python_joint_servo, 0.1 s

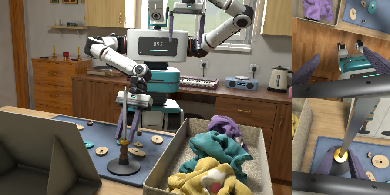R joints 91 14 -107 66 -118 69 -95, 691 -140 123, 53 -22 -82, -39 -92 0, 38. L joints 126 31 -69 105 -46 115 -89, 281 120 454, 0 0 -100, 0 -100 0, 128. Torso joints 403. Base. Camera 1606 -98 514, -97 3 -25, 2 100 4
right.servo_j([1.595, 0.236, -1.869, 1.146, -2.056, 1.202, -1.653])
right.gripper.move(0.038)
left.servo_j([2.191, 0.545, -1.197, 1.838, -0.796, 2.010, -1.559])
left.gripper.move(0.128)
torso.move(0.403)
base.move(0.000, 0.000, 0.000)

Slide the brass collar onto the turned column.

right.servo_j([1.590, 0.235, -1.870, 1.140, -2.058, 1.196, -1.655])
right.gripper.move(0.033)
left.servo_j([2.191, 0.544, -1.197, 1.837, -0.797, 2.010, -1.560])
